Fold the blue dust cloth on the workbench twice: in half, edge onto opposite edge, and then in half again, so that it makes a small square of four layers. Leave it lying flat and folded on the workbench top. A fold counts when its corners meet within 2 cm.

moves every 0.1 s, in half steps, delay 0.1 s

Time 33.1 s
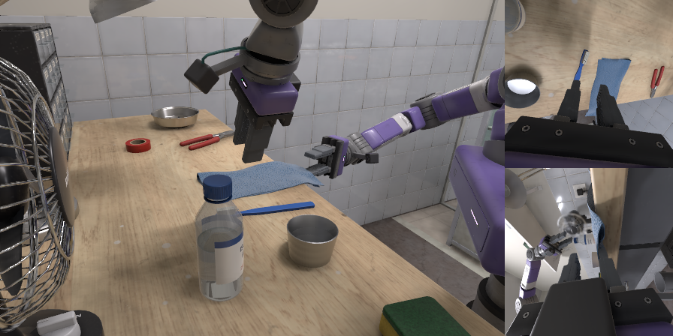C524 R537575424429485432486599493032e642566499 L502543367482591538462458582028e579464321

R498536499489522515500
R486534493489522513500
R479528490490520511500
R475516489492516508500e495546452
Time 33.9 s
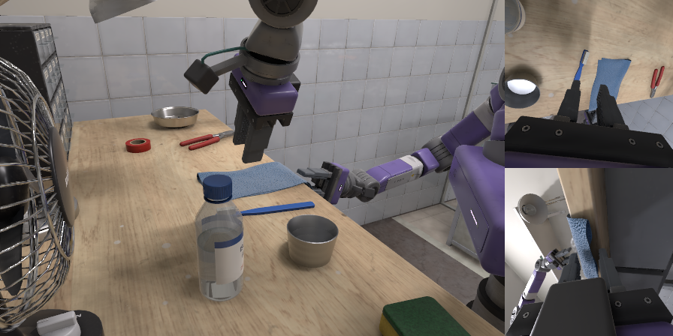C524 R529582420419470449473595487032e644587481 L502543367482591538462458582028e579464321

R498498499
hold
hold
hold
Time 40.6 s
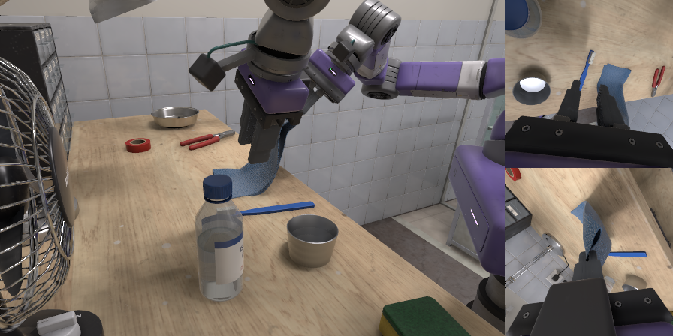C524 R520541408439578489578558477003e587530473 L505541361482591538462458582028e583462320

R481460472488542468500e467404436 L504496493
R479460472485544471500e477406438 L504496493
R477460472481546474500e486424440 L503496493
R477462472480546476500e487442435 L503498493
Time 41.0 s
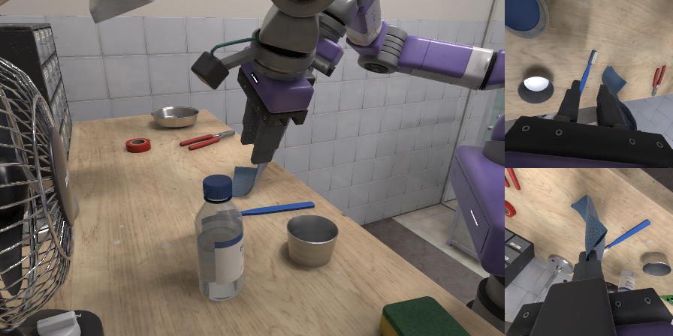C524 R515531401459591497574532441003e581510459 L506541359482591538462458582028e584462319

R477464472479546480500e489454435 L503498493
R477466472480546484500e496456439 L503498493
R478468474481546488500 L504498493
R480470476482544492500 L504498493
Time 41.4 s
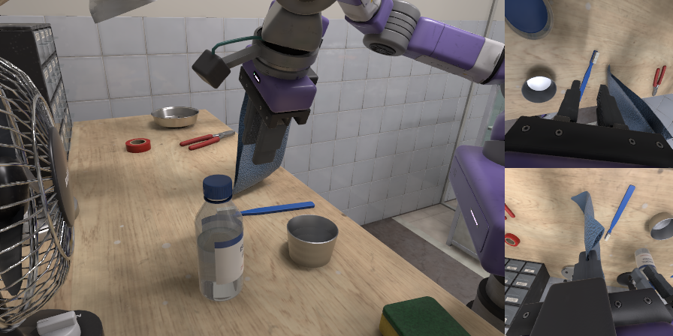C524 R510524395469595495551513415003e579501444 L507540358482591538462458582028e585461319

R482476477484540493500 L503498493
R483480481486534495500 L501498496
R486482485489528498500 L501498496
R489486488492524500500 L501498496
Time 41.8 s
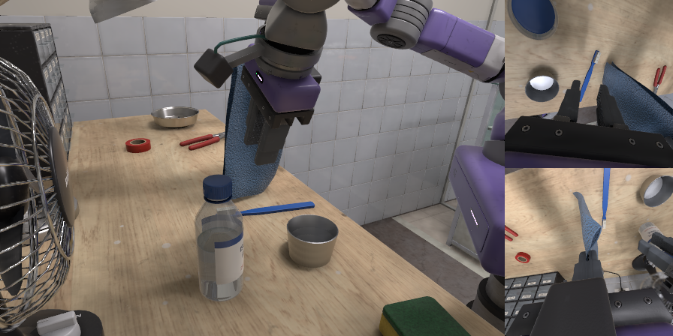C524 R507520391471595494531503405003e579497434 L507540357482591538462458582028e586461318

R491488490494520499500 L501498498
hold
R500498498498502500500
hold
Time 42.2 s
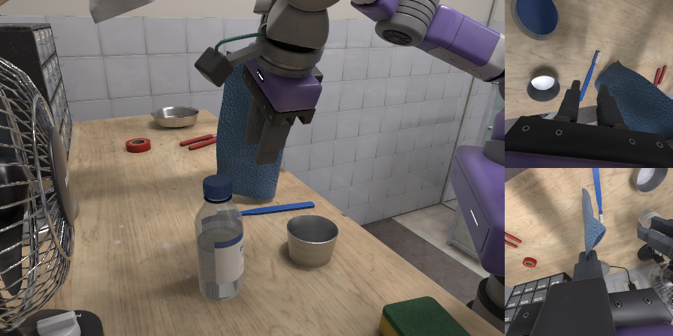C524 R506518390470595493522500403003e579496431 L507540356482591538462458582028e586461318

hold
hold
hold
hold
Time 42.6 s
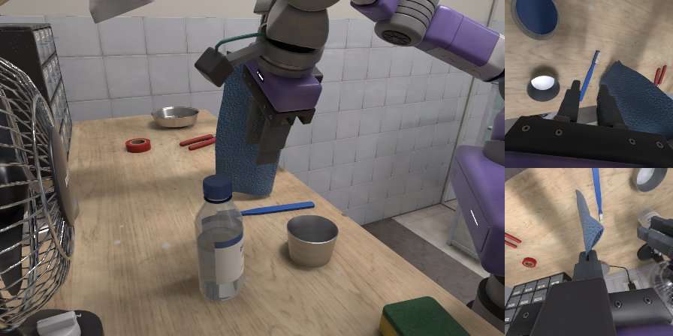C524 R506518390470595493523500403003e579496431 L507540356482591538462458582028e586461318

hold
hold
hold
hold
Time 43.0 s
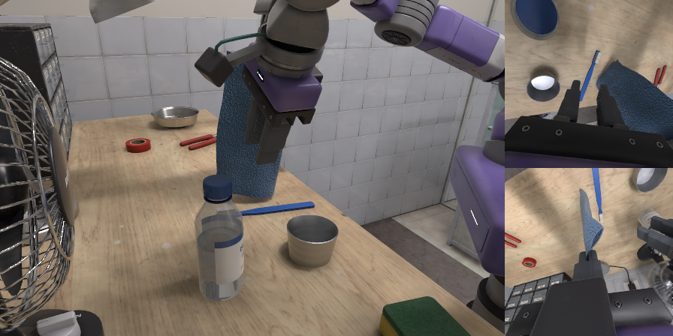C524 R506518390470595493523500403003e579496431 L507540356482591538462458582028e586461318

hold
hold
hold
hold
